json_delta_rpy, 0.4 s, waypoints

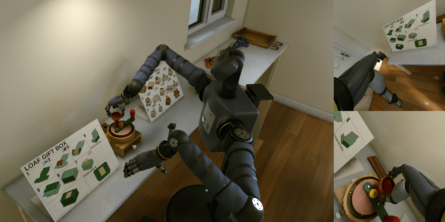R 564 -250 1005, 1 -1 -100, 96 -28 1, 51, tips 15 14 124, 23 80 125, 7 80 125, -10 43 56, -22 42 51. L 455 284 1137, 0 0 -100, -98 18 0, 96, tips 15 28 114, 21 -121 114, 4 -122 115, -13 -122 112, -29 -118 91. Base. Camera 545 941 1954, -18 -77 -61, -98 17 7

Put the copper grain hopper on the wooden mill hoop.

{"right": {"position": {"x": 0.2, "y": -0.1, "z": -7.8}, "grip": 0.38, "thumb": {"thumb_x": 0.0, "thumb_y": 15.0, "thumb_z": -2.0}, "index": {"index_x": -1.0, "index_y": -8.2, "index_z": -1.0}, "middle": {"middle_x": 0.0, "middle_y": -7.3, "middle_z": -1.3}, "ring": {"ring_x": -0.1, "ring_y": 0.2, "ring_z": -0.2}, "little": {"little_x": 0.7, "little_y": -0.8, "little_z": 0.7}}, "left": {"position": {"x": 0.0, "y": 0.2, "z": -0.1}, "thumb": {"thumb_x": -0.2, "thumb_y": -0.2, "thumb_z": 0.1}, "index": {"index_x": 0.2, "index_y": -0.2, "index_z": -0.1}, "middle": {"middle_x": 0.0, "middle_y": 0.1, "middle_z": 0.0}, "ring": {"ring_x": 0.0, "ring_y": -0.1, "ring_z": -0.1}, "little": {"little_x": 0.1, "little_y": -0.1, "little_z": 0.8}}}
